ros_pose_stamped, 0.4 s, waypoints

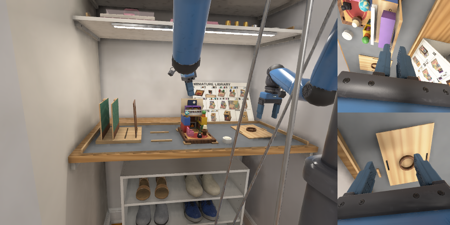R 522 -321 119, 8 0 -100, 0 100 0, 76. L 647 56 219, 1 -25 -97, 100 2 1, 17. Base. Camera -286 322 328, 96 -15 -22, -15 -99 2
right_pose: {position: {x: 0.5219, y: -0.3212, z: 0.1192}, orientation: {x: -0.002, y: 0.999, z: 0.000, w: 0.041}}
right_gripper: {position: 0.0759}
left_pose: {position: {x: 0.6470, y: 0.0560, z: 0.2194}, orientation: {x: 0.694, y: 0.709, z: -0.086, w: 0.092}}
left_gripper: {position: 0.0169}
base: {forward: 0.0000, left: 0.0000, turn_left: 0.000}

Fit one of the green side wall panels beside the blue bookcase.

right_pose: {position: {x: 0.5219, y: -0.3209, z: 0.1193}, orientation: {x: -0.001, y: 0.999, z: 0.000, w: 0.042}}
right_gripper: {position: 0.0754}
left_pose: {position: {x: 0.6434, y: 0.1493, z: 0.2204}, orientation: {x: 0.522, y: 0.843, z: -0.067, w: 0.113}}
left_gripper: {position: 0.0209}
base: {forward: -0.0001, left: 0.0000, turn_left: 0.000}
